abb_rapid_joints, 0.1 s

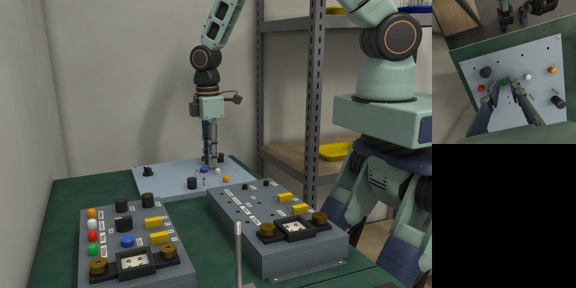R joints 18 40 -14 113 19 29 -46, 416 -223 24, 0 0 -100, 1 100 0, 27. Torso joints 380. Base. Camera 713 704 348, -31 -91 -28, -94 33 -3
MoveAbsJ [18.2,40.2,-14.4,113.2,19.2,29.2,-45.9], vmax, fine, tool0;
g_MoveTo 26.9;
Set_torso [380.0];
Set_base [0.0,0.0,0.0];

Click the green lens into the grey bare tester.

MoveAbsJ [18.2,40.1,-14.3,113.4,19.2,29.0,-45.9], vmax, fine, tool0;
g_MoveTo 0.0;
Set_base [-0.1,0.1,0.0];
